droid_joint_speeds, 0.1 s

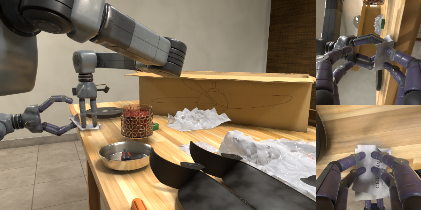R joints 68 29 -81 99 -111 91 29, 501 23 19, 3 -2 -100, -78 -63 -1, 12, tips 22 -15 176, 22 16 176, -22 15 176, -22 -16 176. L joints -40 47 -23 127 7 26 9, 446 73 70, 67 -74 11, 8 -8 -99, 81, tips 22 51 176, 22 -49 176, -22 -49 176, -22 51 176. Torso joints 542. Camera -379 -660 296, 91 38 -18, 39 -92 0

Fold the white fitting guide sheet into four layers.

[0.00, 0.00, 0.00, 0.00, 0.00, 0.00, 0.00, 0.92, 0.000, 0.000, 0.000, 0.000, 0.000, 0.000, 0.000, 0.000, 0.000, 0.000, 0.000, 0.000, 0.00, 0.00, 0.00, 0.00, 0.00, 0.00, 0.00, 0.48, 0.000, 0.000, 0.000, 0.000, 0.000, 0.000, 0.000, 0.000, 0.000, 0.000, 0.000, 0.000, 0.000]
